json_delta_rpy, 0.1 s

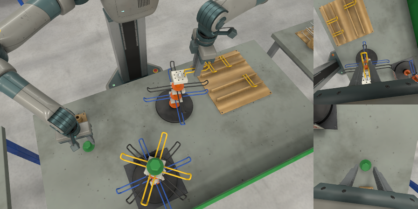R 592 -445 50, 0 0 -100, -12 -99 0, 57. L 571 94 285, 0 0 -100, 97 -23 0, 21. Base. Camera 975 -267 944, -43 20 -88, 40 92 1

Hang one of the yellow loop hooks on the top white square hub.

{"left": {"position": {"x": 0.1, "y": -0.2, "z": -2.1}, "grip": 0.00}}
